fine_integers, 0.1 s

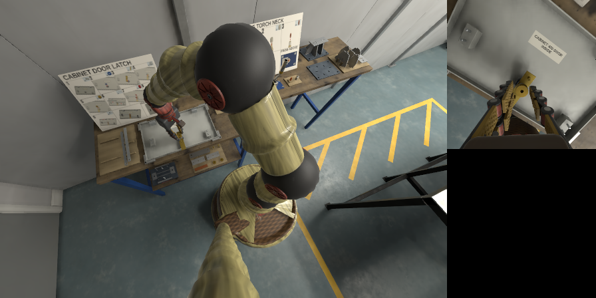R 476 212 66, 0 0 -100, 53 -85 0, 32. Base. Camera 28 168 755, 35 -18 -92, -44 -90 0
47605,21155,6617,30190,8603,-17,3177,0,0,0

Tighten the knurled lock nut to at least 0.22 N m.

47661,21159,6648,26859,16238,-28,3181,-3,-16,0
